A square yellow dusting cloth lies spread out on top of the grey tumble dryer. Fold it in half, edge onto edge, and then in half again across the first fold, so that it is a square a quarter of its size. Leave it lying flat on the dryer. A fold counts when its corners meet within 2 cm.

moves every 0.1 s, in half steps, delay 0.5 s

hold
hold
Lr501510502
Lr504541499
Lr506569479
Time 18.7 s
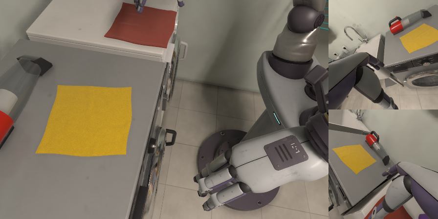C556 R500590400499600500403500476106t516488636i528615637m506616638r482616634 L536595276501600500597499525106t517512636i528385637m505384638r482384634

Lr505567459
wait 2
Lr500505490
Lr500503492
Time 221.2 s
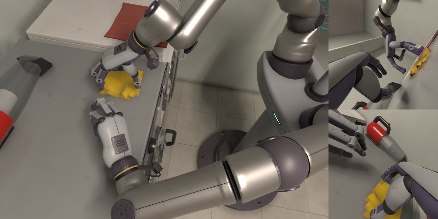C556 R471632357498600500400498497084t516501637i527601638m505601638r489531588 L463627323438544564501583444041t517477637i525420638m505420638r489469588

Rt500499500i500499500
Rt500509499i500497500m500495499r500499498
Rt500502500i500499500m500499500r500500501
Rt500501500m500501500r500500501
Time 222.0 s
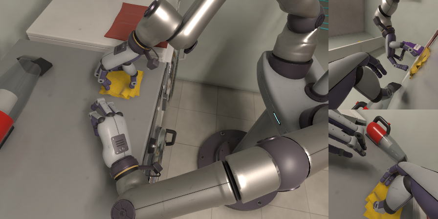C556 R471632357498600500400498497052t517517637i526587638m506585638r489530587 L463627323438544564501583444041t517477637i525420638m505420638r489469588

R474502486500504498500
R482510490500504500500
R490522496
R498528500
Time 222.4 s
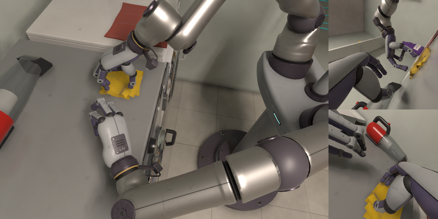C556 R469632356499600500400499498055t516516637i526587638m506587638r489530588 L463627323438544564501583444041t517477637i525420638m505420638r489469588

R500528500
R500524500
R500520500
R500512500
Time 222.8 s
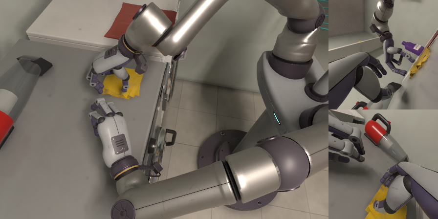C556 R465634354499600500400499500055t516516637i526587638m505587638r489530588 L463627323438544564501583444041t517477637i525420638m506420638r489469588

hold
hold
Rt501496500i500504500m500504500
Rt501489500i501510500m500511500
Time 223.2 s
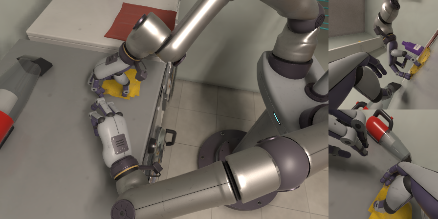C556 R465639354499600500400499500055t516516637i526587638m506587638r489530588 L463627323438544564501583444041t517477637i525420638m505420638r489469588

Rt501486500m500513500
Rt501487500m500511500
Rt501491499i500502500m500505500
Rm500498500
